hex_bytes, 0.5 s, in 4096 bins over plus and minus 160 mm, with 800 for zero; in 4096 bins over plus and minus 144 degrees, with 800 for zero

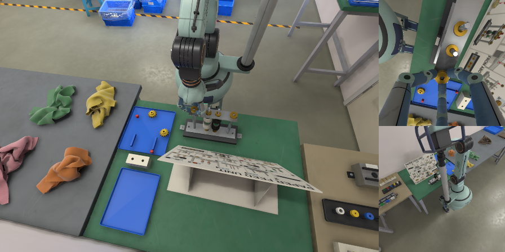R 2 552 375, 4 100 -1, -37 1 -93, 21, tips 0 -19 145, 17 9 145, -14 9 144. Base. Camera 1484, -2 88 48, 100 3 0

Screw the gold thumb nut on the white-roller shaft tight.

802808804800802B89F57800800800800800800800800800800800800
